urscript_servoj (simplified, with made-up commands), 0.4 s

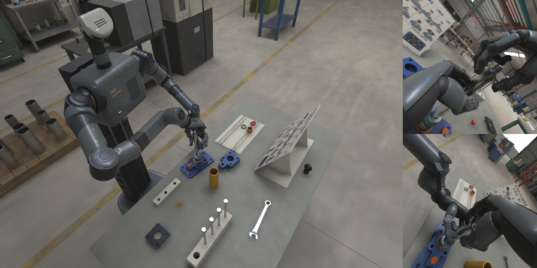R joints 66 48 -81 126 50 -52 37, 433 76 1022, 0 -2 -100, 43 90 -1, 39, tips 17 19 123, 26 74 124, 6 75 124, -13 41 64. L joints -12 42 -23 114 132 -22 -13, 438 62 961, 4 -100 -4, -100 -4 1, 28, tips 17 -25 124, 26 -69 125, 6 -69 125, -13 -40 67. Torso joints 757. Base. Camera 863 -628 1839, -35 62 -70, 90 44 -6
right: servoj([1.1589, 0.8304, -1.4061, 2.2040, 0.8680, -0.9018, 0.6446])
right: rq_move(150)
right: set_thumb([0.017, 0.019, 0.123])
right: set_index([0.026, 0.074, 0.124])
right: set_middle([0.006, 0.075, 0.124])
right: set_ring([-0.013, 0.041, 0.064])
left: servoj([-0.2163, 0.7281, -0.3999, 1.9885, 2.3040, -0.3858, -0.2219])
left: rq_move(182)
left: set_thumb([0.017, -0.025, 0.124])
left: set_index([0.026, -0.069, 0.125])
left: set_middle([0.006, -0.069, 0.125])
left: set_ring([-0.013, -0.040, 0.067])
set_torso([0.757])
set_base([0.000, 0.000, 0.0000])

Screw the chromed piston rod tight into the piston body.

right: servoj([1.3069, 0.7920, -1.3699, 1.9916, 1.6942, -0.8525, -0.4632])
right: rq_move(149)
right: set_thumb([0.017, 0.018, 0.123])
right: set_ring([-0.013, 0.040, 0.066])
left: rq_move(181)
